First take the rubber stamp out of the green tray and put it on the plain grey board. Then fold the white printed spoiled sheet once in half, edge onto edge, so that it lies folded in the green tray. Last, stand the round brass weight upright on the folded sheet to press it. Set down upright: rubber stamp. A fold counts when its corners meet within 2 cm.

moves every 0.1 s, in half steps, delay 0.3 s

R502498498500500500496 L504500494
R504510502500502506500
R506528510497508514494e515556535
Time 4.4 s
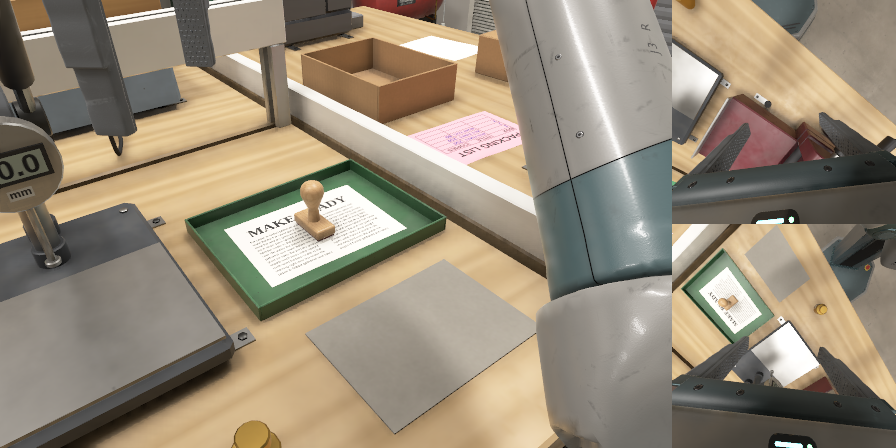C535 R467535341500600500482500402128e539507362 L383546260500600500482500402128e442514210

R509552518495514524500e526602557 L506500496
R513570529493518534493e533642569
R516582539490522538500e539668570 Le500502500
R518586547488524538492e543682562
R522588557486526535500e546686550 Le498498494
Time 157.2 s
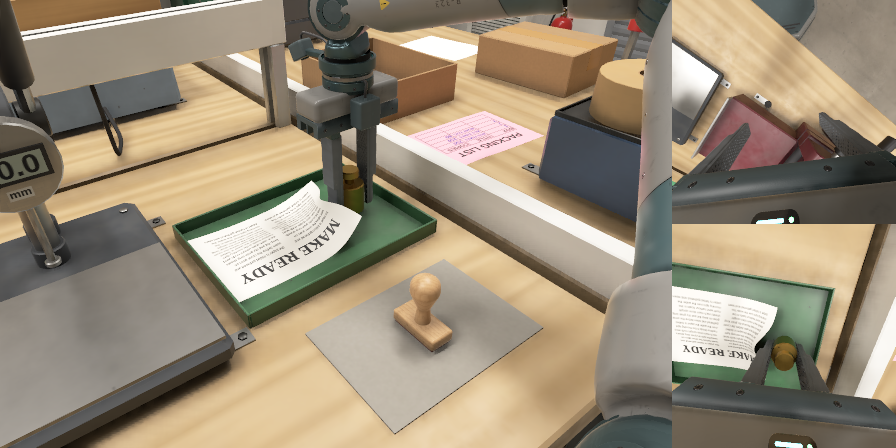C535 R503600402500600499581500558041e578520362 L383546261500600500482500402128e442514210

R477482481
R477480481
R479476481
R481472483
R485470483
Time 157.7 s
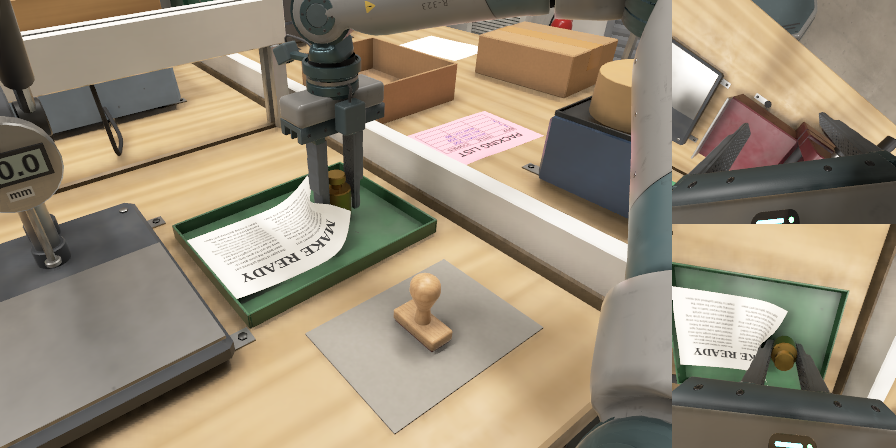C535 R498600398500600499581500558041e575520363 L383546261500600500482500402128e442514210

R487470485
hold
hold
R498490496
hold
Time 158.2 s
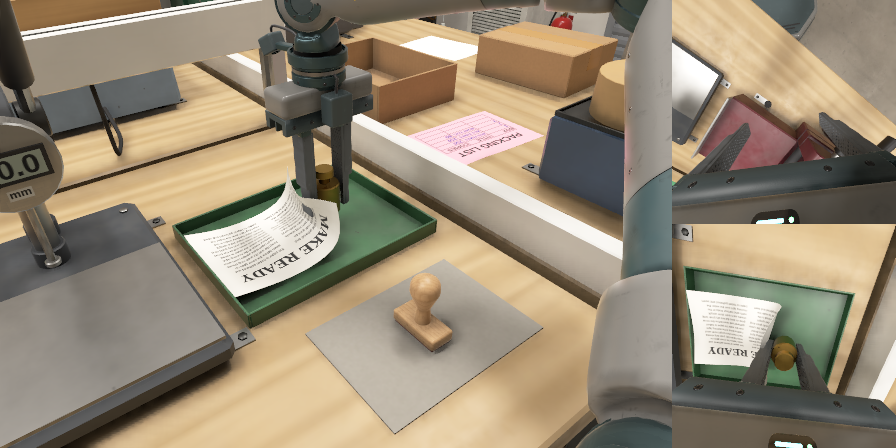C535 R494596396500600499581500558041e573518363 L383546261500600500482500402128e442514210

hold
hold
hold
hold
hold
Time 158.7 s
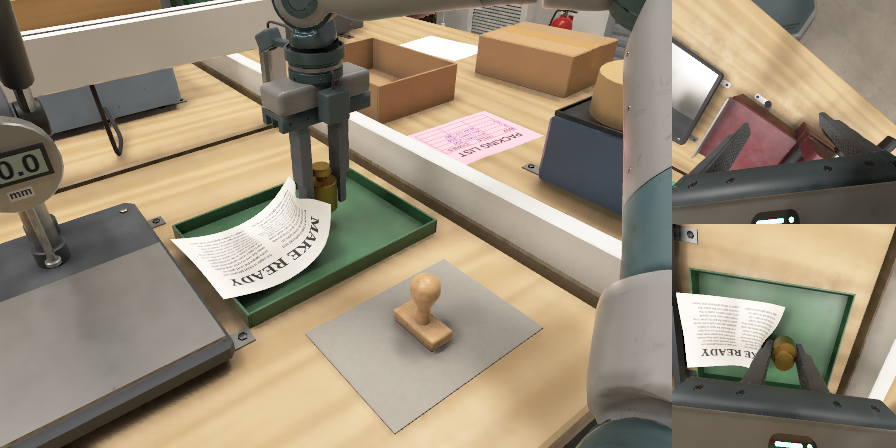C535 R494595395500600499581500558041e572518363 L383546261500600500482500402128e442514210

hold
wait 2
R502472498494500510500
R500452496487500521500
R487442487479500533500
R469448473474500539500
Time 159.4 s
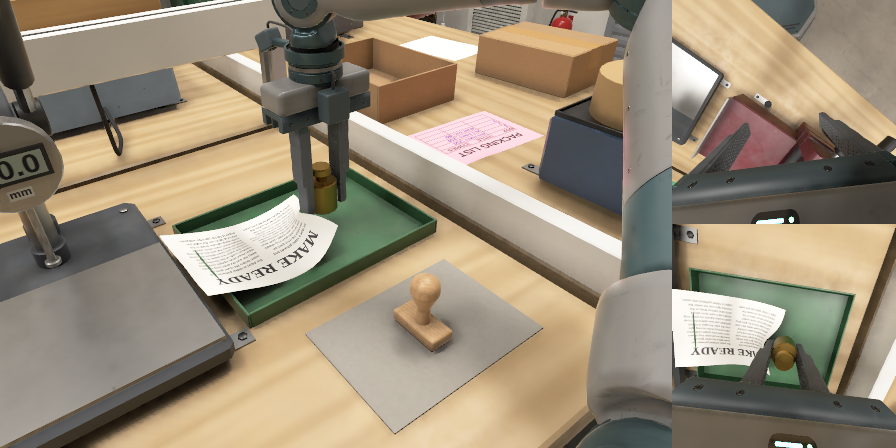C535 R494595395500600499581500558041e572518363 L383546261500600500482500402128e442514210

R450464462472500541500
R438476453470500541500
R432490451470500543500
R428498447470500543500
R426514445470500543500
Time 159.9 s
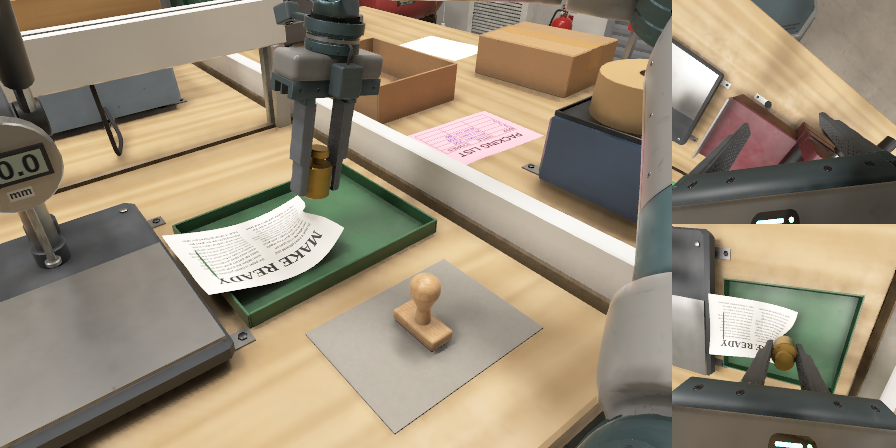C535 R490587393481597487579523556041e579523363 L383546261500600500482500402128e442514210

R426526443470500543500
R430536447472500541500
R438540451474500537500
R455536466483500525500
R475530479
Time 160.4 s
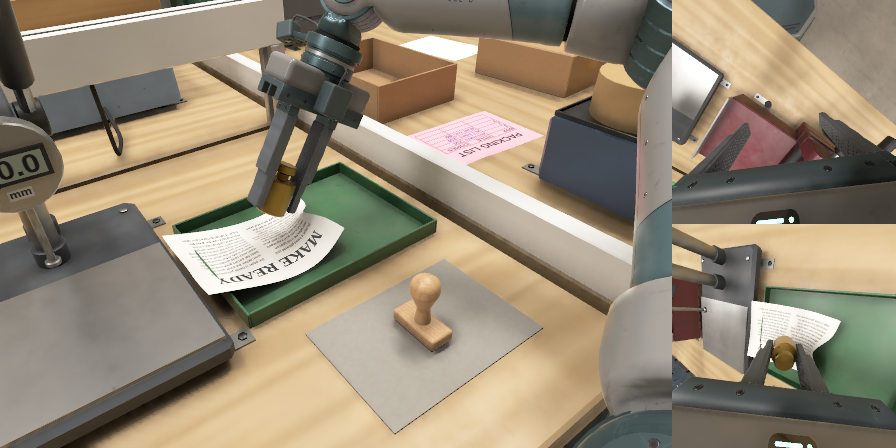C535 R476589383455584468568555548041e582534366 L383546261500600500482500402128e442514210

R491524488496500506500
R498518494
hold
R500504498
hold
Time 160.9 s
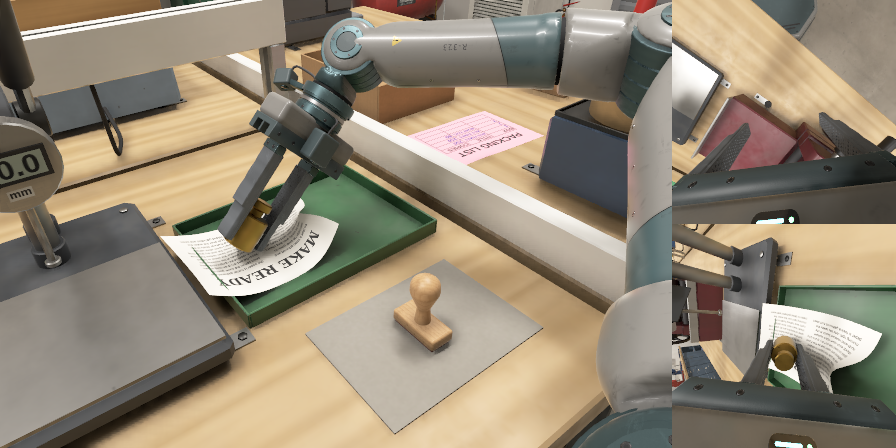C535 R467596377443571459558570541041e583542368 L383546261500600500482500402128e442514210

R502498498
hold
hold
hold
R510498504
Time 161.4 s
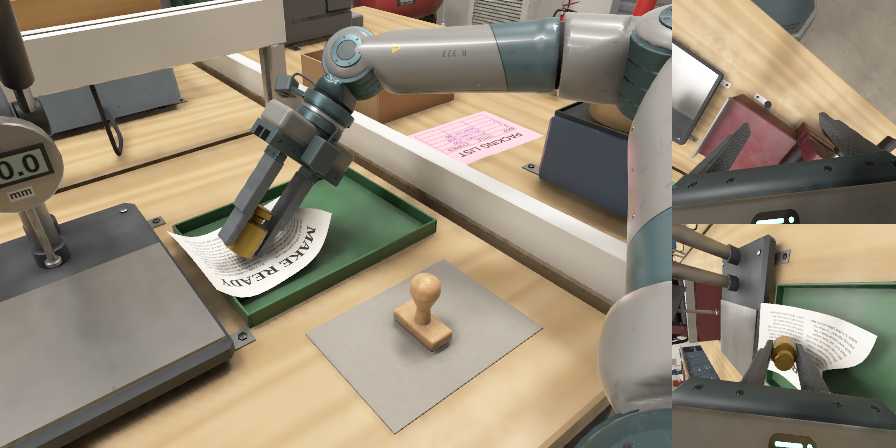C535 R467598377442571459558571541041e583542368 L383546260500600500482500402128e442514210

R518496509
R527496515
R531496519
R533496519
R533496519
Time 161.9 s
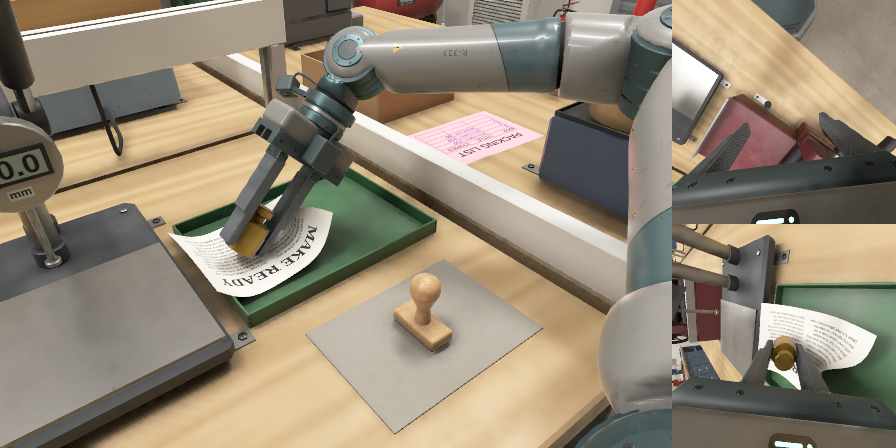C535 R468598377442571459557571541041e583542368 L383546260500600500482500402128e442514210

R533496519
R535498522
R535498522
R535498522
R535498522e510508496
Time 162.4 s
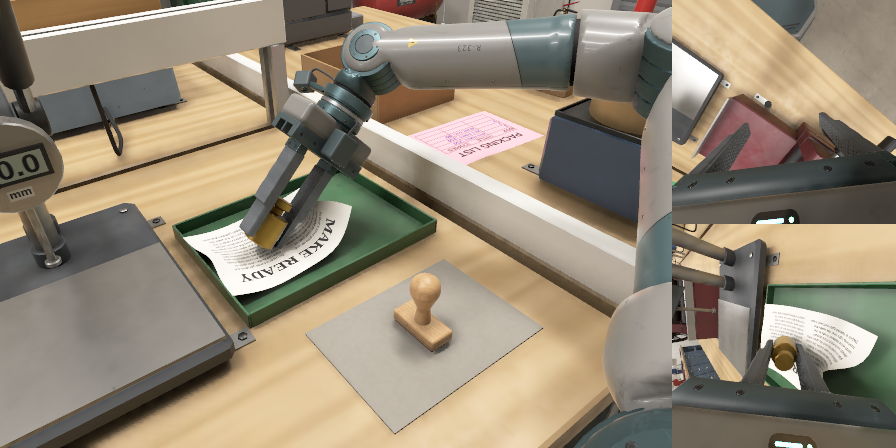C535 R474598381442571459558571541041e586541366 L383546261500600500482500402128e442514210

R533498519
R533498519
R533498521
R533498519
R531498519
